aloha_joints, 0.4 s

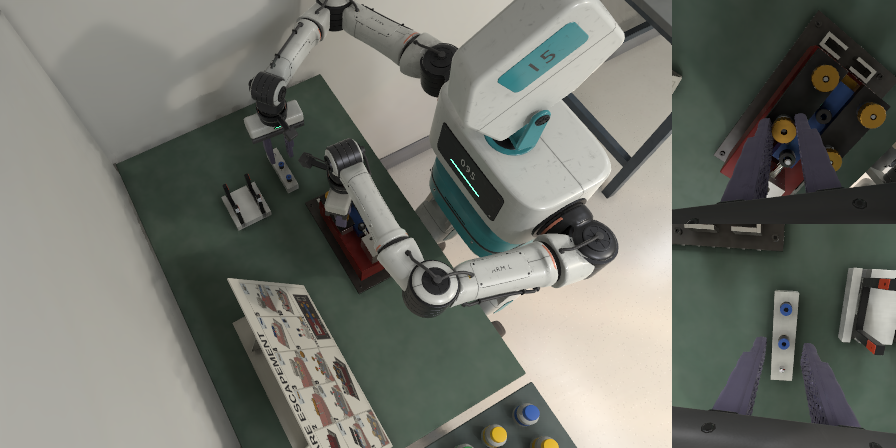R joints 80 73 -75 111 89 -97 -48, 408 -365 924, 0 0 -100, 100 -8 0, 38. L joints 96 -9 -87 84 -85 92 -131, 359 -126 950, 0 0 -100, -70 -72 0, 25. Torso joints 338. Base. Camera 632 372 2118, -19 -38 -91, -88 48 -1
[1.673, -0.149, -1.526, 1.465, -1.478, 1.607, -2.294, 0.19, 1.397, 1.268, -1.303, 1.933, 1.558, -1.686, -0.835, 0.29, 0.338, 0.000, 0.000, 0.000]

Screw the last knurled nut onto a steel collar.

[1.659, -0.149, -1.515, 1.467, -1.489, 1.618, -2.805, 0.00, 1.397, 1.268, -1.303, 1.933, 1.558, -1.686, -0.835, 0.29, 0.338, 0.000, 0.000, 0.000]
